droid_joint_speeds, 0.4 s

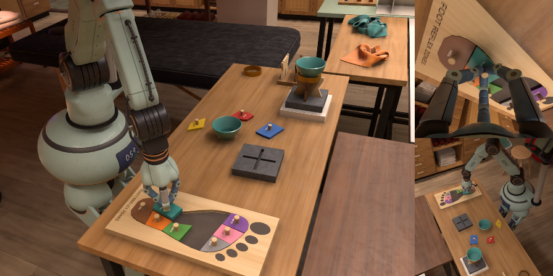R joints 37 25 121 9 28 -47, 315 -255 899, 0 -1 -100, 100 3 0, 6, tips 0 -9 146, 10 6 146, -10 6 146. Torso joints 287. Base. Camera 661 -844 1570, -28 77 -58, 95 30 -7

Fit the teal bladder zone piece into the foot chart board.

[0.00, 0.03, -0.01, 0.00, -0.01, 0.02, 1.00, 0.000, 0.000, 0.000, 0.000, 0.000, 0.000, 0.000, 0.003, 0.000, 0.000, 0.000, 0.000, 0.000]
